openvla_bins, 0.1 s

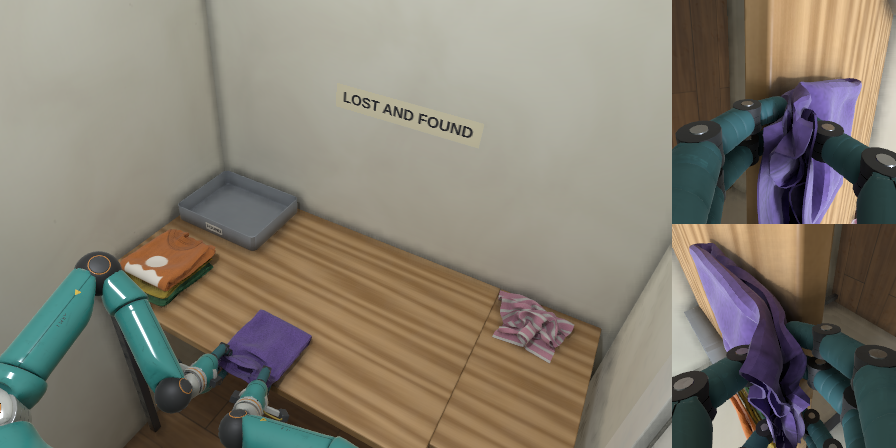R -169 369 1226, 8 -10 99, -32 94 12, 3, tips 0 -14 146, 12 8 146, -12 6 147. L -268 329 1268, 24 -4 97, 32 -94 -12, 5, tips 0 16 147, 12 -6 147, -12 -7 147. Base. Camera 1885, 4 -78 -63

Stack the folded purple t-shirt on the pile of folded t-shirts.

128 126 126 126 128 129 0 128 129 127 128 128 128 128 127 128 128 126 126 126 127 129 0 128 128 128 128 128 128 128 128 128 128 128 128
